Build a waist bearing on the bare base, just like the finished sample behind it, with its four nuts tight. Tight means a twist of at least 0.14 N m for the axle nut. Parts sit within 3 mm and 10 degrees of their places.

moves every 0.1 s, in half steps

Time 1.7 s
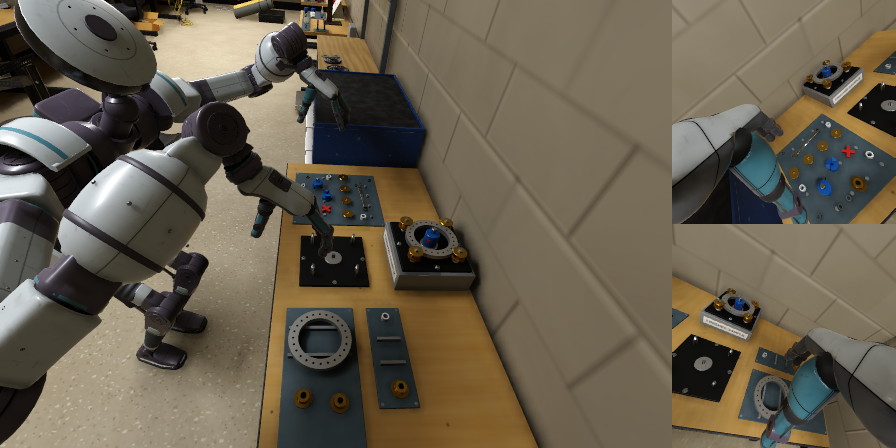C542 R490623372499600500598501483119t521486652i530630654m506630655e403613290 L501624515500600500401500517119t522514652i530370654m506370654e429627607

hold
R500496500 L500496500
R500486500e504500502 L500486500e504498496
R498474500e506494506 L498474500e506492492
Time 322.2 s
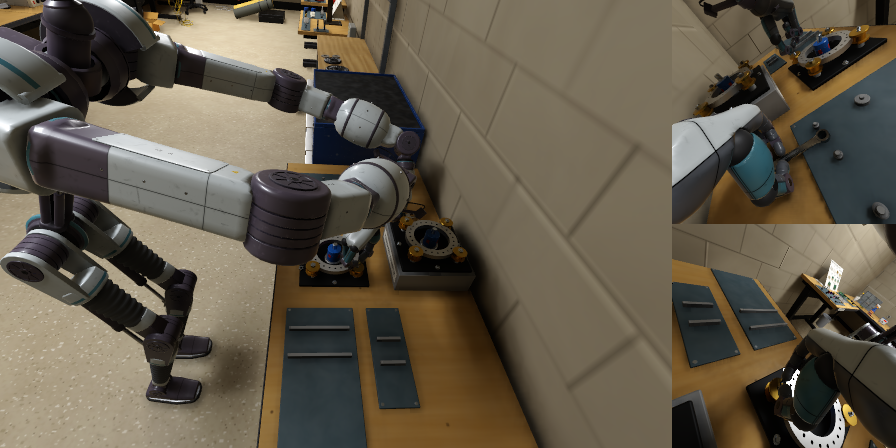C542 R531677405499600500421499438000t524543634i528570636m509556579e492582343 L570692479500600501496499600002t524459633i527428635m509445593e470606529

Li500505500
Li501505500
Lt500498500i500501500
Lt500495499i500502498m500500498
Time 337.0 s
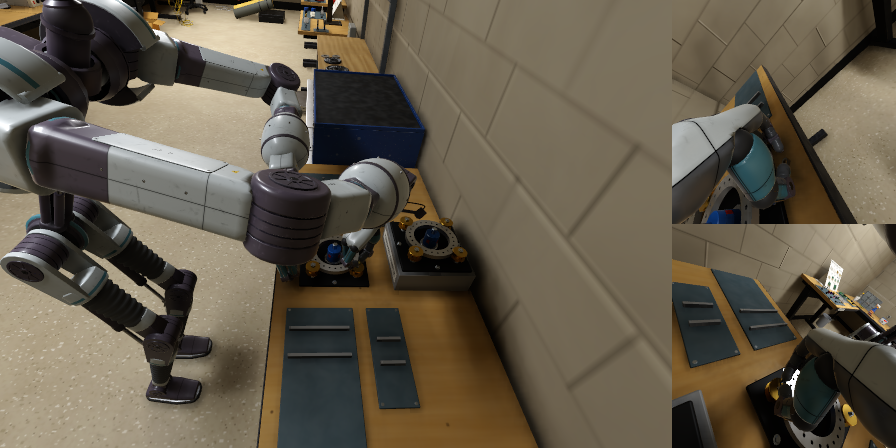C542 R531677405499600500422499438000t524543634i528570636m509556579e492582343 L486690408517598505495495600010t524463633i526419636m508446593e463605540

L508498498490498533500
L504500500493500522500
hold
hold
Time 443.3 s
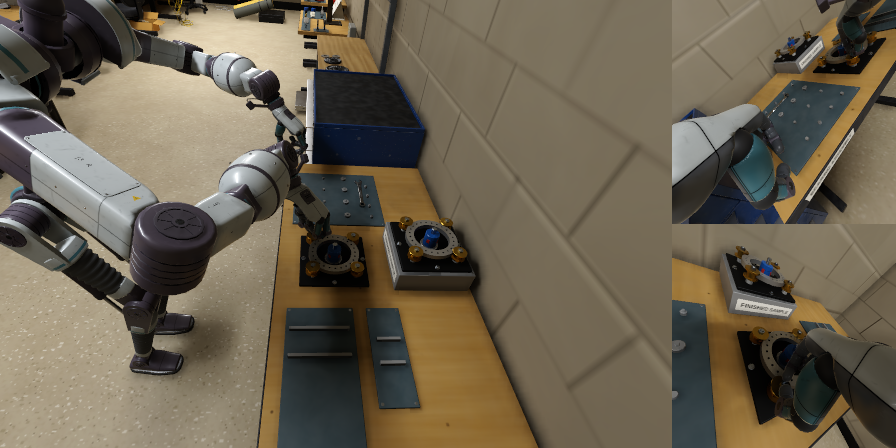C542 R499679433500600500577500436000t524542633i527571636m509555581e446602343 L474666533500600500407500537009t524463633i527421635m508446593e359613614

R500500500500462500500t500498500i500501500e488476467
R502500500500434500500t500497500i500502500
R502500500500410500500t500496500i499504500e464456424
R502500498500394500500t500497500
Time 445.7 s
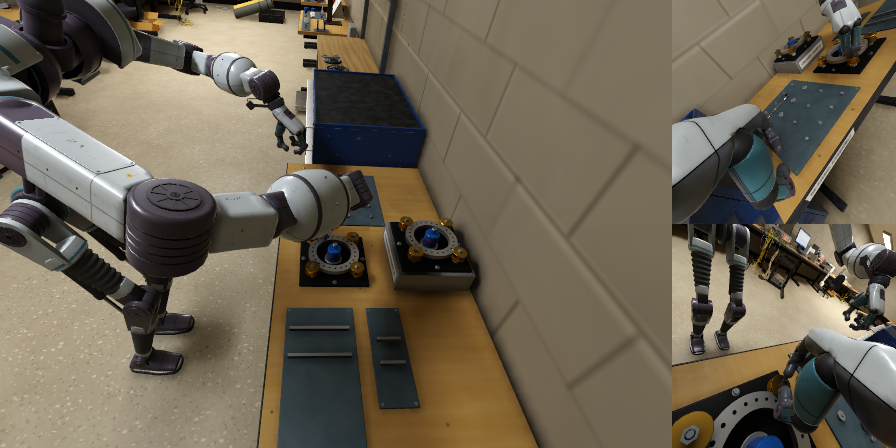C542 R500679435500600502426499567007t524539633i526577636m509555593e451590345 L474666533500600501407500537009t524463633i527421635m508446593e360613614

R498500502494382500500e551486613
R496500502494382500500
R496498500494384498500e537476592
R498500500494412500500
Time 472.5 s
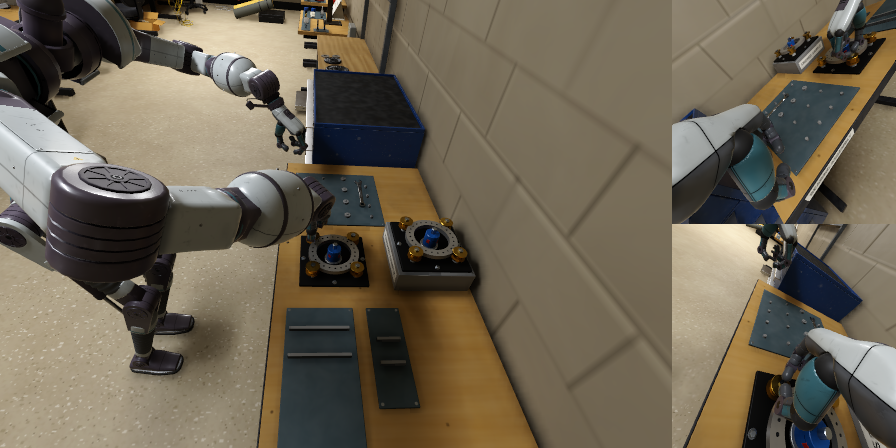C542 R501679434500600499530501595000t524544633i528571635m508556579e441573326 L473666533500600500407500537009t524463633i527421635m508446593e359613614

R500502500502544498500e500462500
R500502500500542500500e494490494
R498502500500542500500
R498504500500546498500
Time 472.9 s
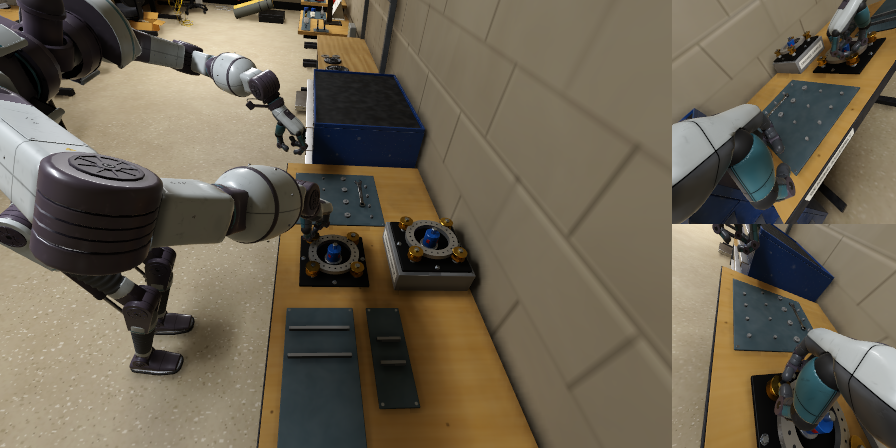C542 R501679434499600499557501582000t524543633i528570635m508556579e440569325 L473666533500600500407500537009t524463633i527421635m508446593e359613614

R498504500500552498500
R498504500500556498500
R500504500500558498500e488554491
R500504500500568498500
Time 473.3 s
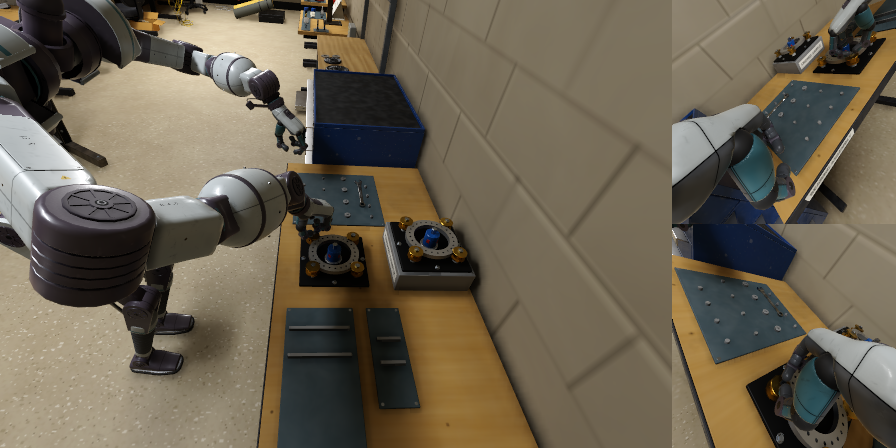C542 R501679433499600499584501554000t524543633i528570635m508556579e437579321 L473666533500600500407500537009t524463633i527421635m508446593e359613614

R498502500500586498500e509556521
R498504500500600498500
R498504500498610498500t502509495e540552565
R498504500498614498500
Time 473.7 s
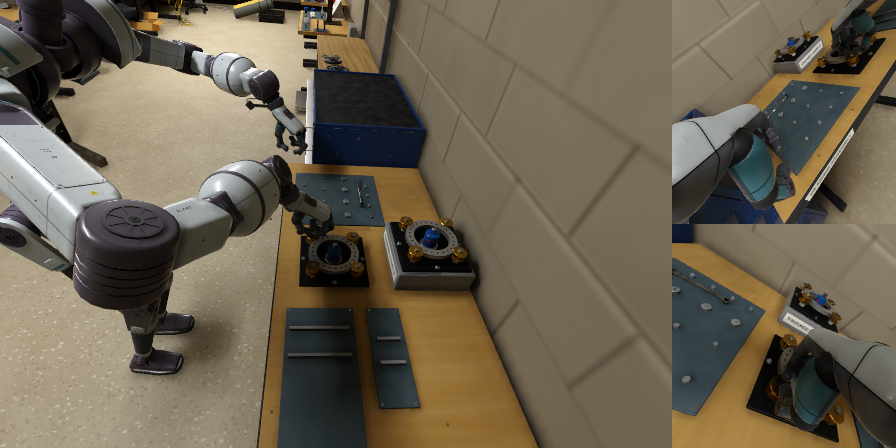C542 R500679433499600501599501485000t524543633i528570635m508556579e440590328 L473666533500600501407500537009t524463633i527421635m508446593e359613614

R498504502496618498500e552552599
R498502502496604500500
R500502502496564500500
hold
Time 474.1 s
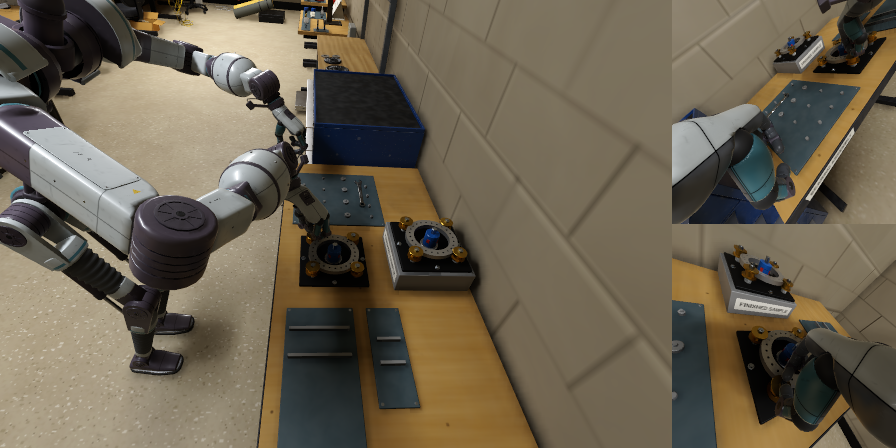C542 R499679433501600501574500433000t523543633i528570635m508556579e447599343 L474666533500600500407500537009t524463633i527421635m508446593e359613614

R502502500
hold
Rt502506497i501496498
R502502500498496502500t500501500i500499500
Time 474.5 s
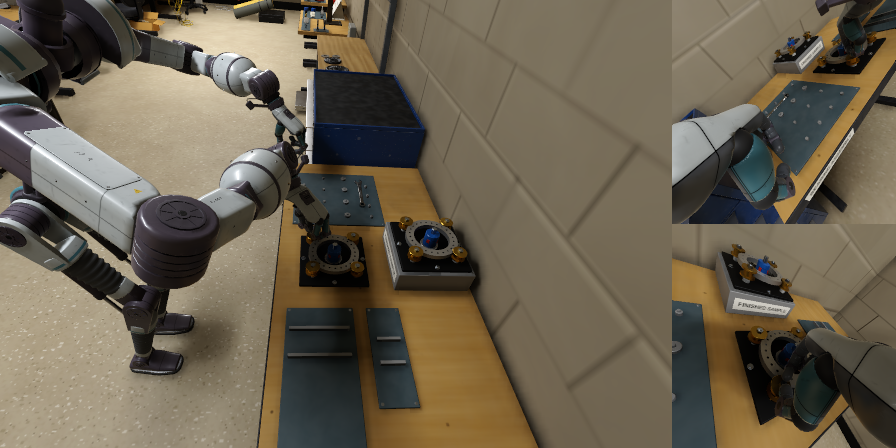C542 R499679433501600500574499433000t524543633i528570635m508556579e448600344 L473666533500600500407500537009t524463633i527421635m508446593e359613614

R502500502498490502500t500499500i500501500
R502500502498482502500e499486490
R502502500500470500500t500498500i500501500
R500500498500446500500t500498500i500502500e481470453
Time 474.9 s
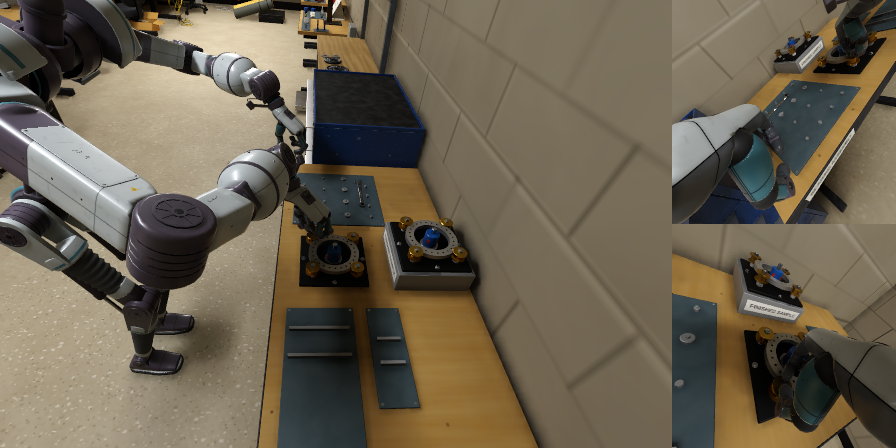C542 R500680433500600499584499446002t523542633i528571635m508556579e447597342 L474666533500600500407500537009t524463633i527421635m508446593e359613614

R500500498500420502500t500496500i499505500m500499502
R502498498500398502500i499505500e459454417
R502500498502390502500t500499500m500499505e453452417
R504498498502394500500m500500507
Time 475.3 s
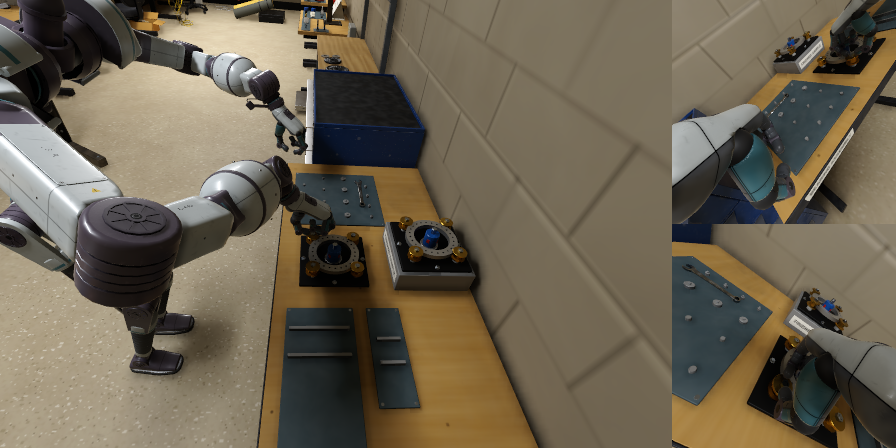C542 R500680433499600497599501514006t523539633i527576635m508554582e441589328 L473666533500600500407500537009t524463633i527421635m508446593e359613614

R504496498504402500500t501501500m500500508e467450448
R502500500504416502500m500500507
R504498500504430502500m500500506
R502500500504440502500e506446502
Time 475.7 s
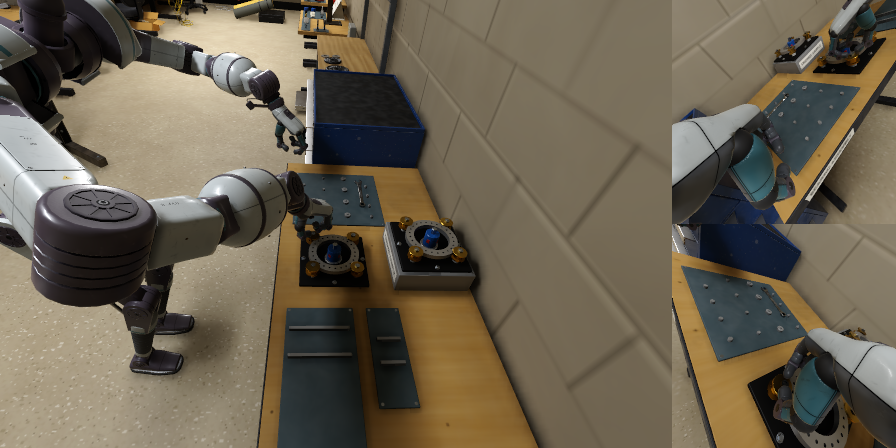C542 R500680434500600498576501565006t524540633i527577635m508554591e437579322 L474666533500600500407500537009t524463633i527421635m508446593e359613614

R502500500502444502500
R502498500502448502500m500500501
R502500502502454502500
R504498500500458500500
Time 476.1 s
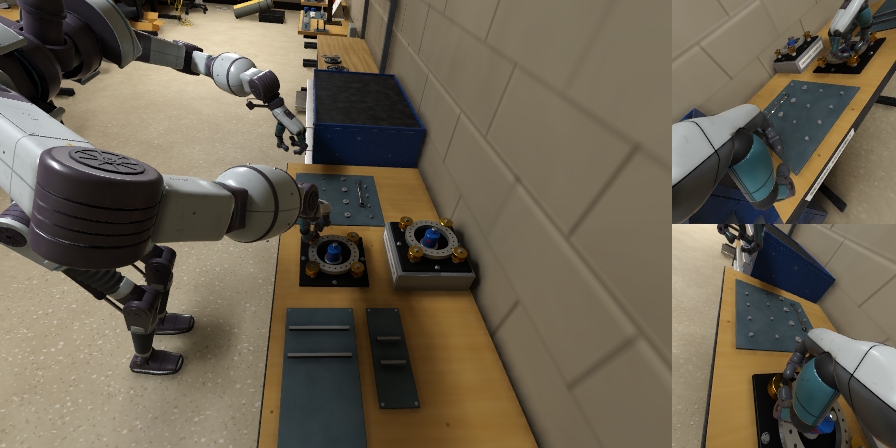C542 R501680434500600499549501587006t524540633i527577635m508554593e441568325 L474666533500600500407500537009t524463633i527421635m508446593e359613614

R504498502500460500500e502520502
R502500500500460502500e493558490
R500502500500460504500
R502500500500452502500
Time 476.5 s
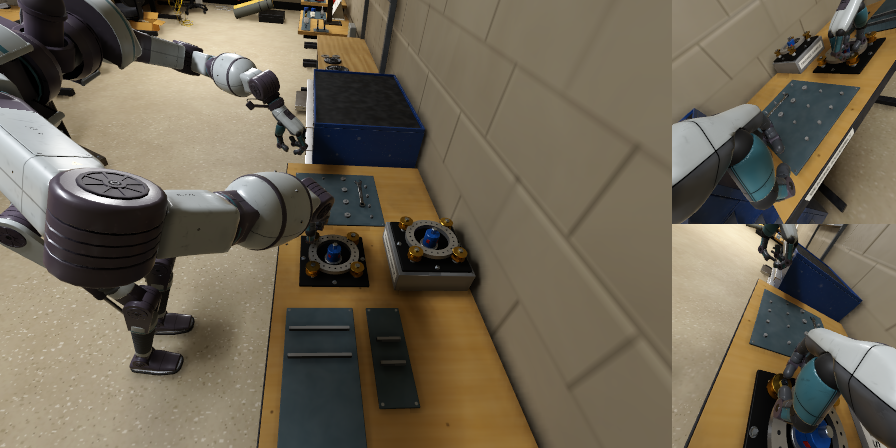C542 R501679434500600498522501598006t524540633i527577635m508554593e440575325 L474666533500600501407500537009t524463633i527421635m508446593e359613614

R502498504500440500500
R498502504500432502500
R500500504500424502500e527538548
R500502504500408502500
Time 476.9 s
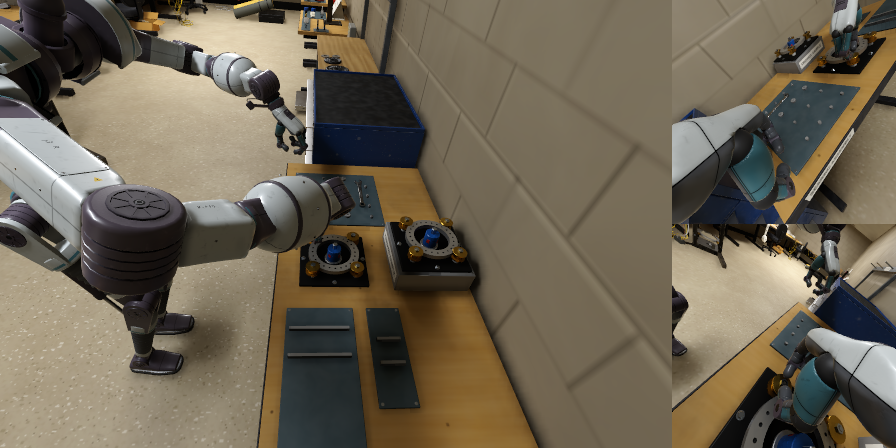C542 R501679434501600500472500596006t524540633i527577635m508554593e443585330 L474666533500600501407500537009t524463633i527421635m508446593e359613614

R500500506498394502500e553520591
R496506506496386502500
R500500504496384502500e557498614
R498500502494384502500
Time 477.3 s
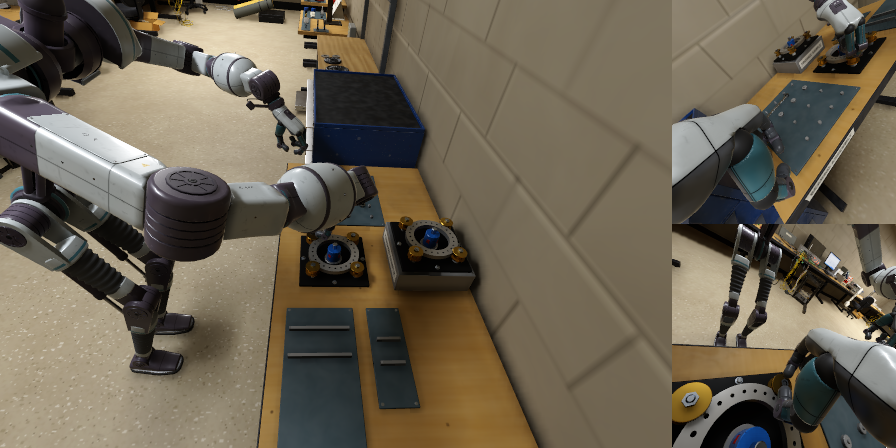C542 R500679435500600502411499546006t524540633i527577635m508554593e453589349 L474666533500600501407500537009t524463633i527421635m508446593e360613614

R496500502494384500500e544484607
R494502500494384500500
R498500500492400500500e527476578
R500500500492442500500
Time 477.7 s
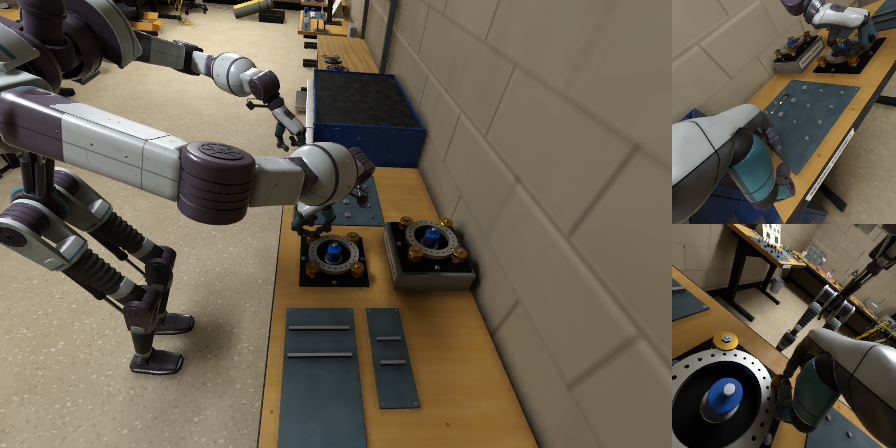C542 R499680436499600501403500475006t524540633i527577635m508554593e460586366 L474666533500600501407500537009t524463633i527421635m508446593e359613614

R502500498
hold
hold
R500500500
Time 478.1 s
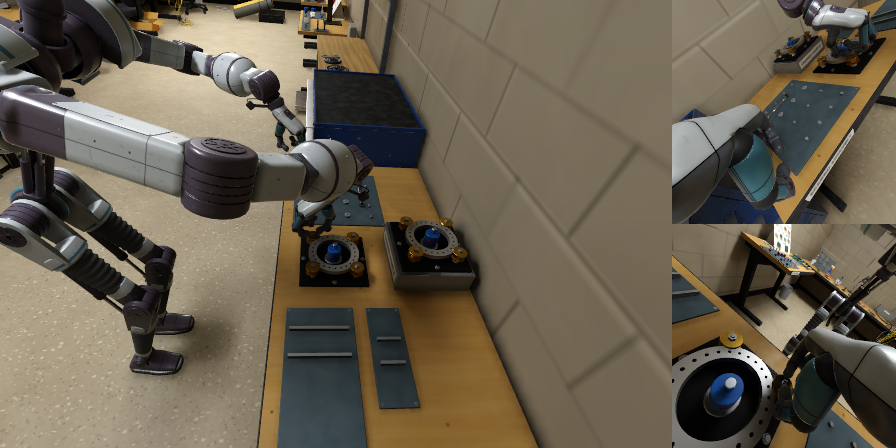C542 R499680435500600499404500472006t524540633i527577635m508554593e461585369 L474666533500600501407500537009t524463633i527421635m508446593e359613614

Rt500501500i500499500
Rt500504500i500495500
Rt500505500
Ri501495500
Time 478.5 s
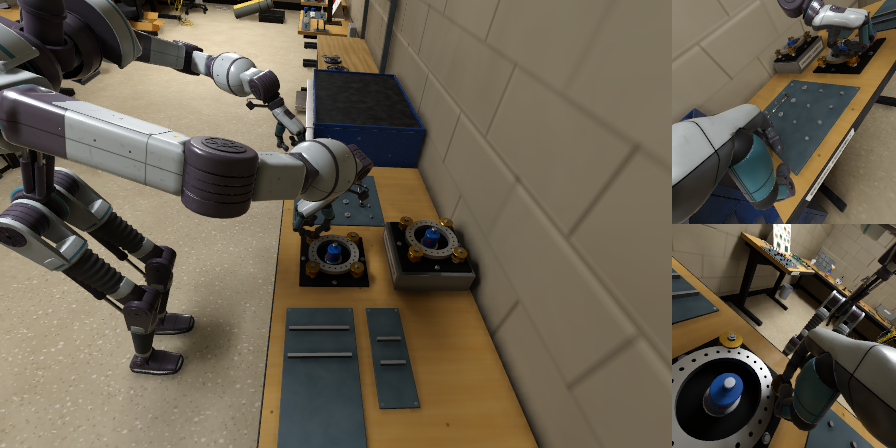C542 R499679435500600499404500472000t524543633i527573636m508554593e461585369 L474666533500600500407500537009t524463633i527421635m508446593e359613614

Rt500503500i500498500
Rt500499500i500500499
Rt500501499i500497498m500500499
Ri501496498m500500497
R500500500500502500500t500502499m500500496
R502500500502536500500t500503499i501495498m500500496
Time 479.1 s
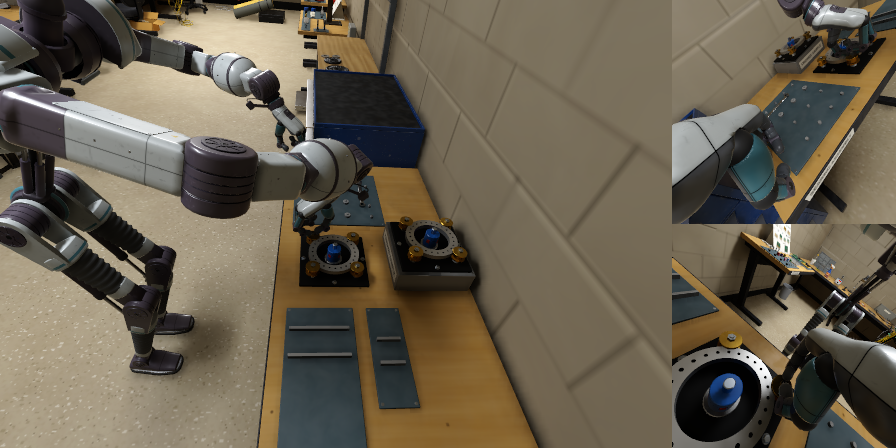C542 R499679435500600499404500472000t524544633i527572635m509554590e461585369 L473666533500600500407500537009t524463633i527421635m508446593e359613614

R502502500502582498500i501494498m500500496e483516447
R504502498502610498500t501504498m500500496
R504502498502618500500t501505498i501494498m500500496e463512408
R506502496504618500500t501506497i501494497m500500496
